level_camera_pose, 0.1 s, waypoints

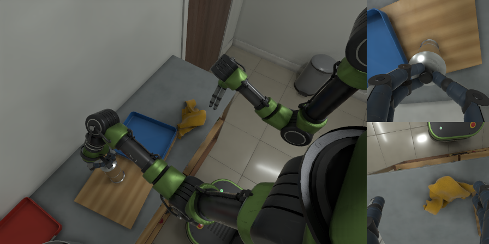R 207 755 609, 0 100 0, -59 0 -81, 126, tips 0 -75 146, 12 74 147, -12 74 147. L -266 777 288, 2 100 4, -73 4 -68, 9, tips 0 13 144, 12 -13 146, -12 -12 146. Base. Camera 978, 3 85 52, 100 -4 0
R552689402500600500441500419126t500500500i500500500m500500500 L433694322502600504427504432009t500500500i500500500m500500500 B500500500

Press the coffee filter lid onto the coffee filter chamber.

L433696322502600504427504432000t500487494i500511496m500512495 B501500500
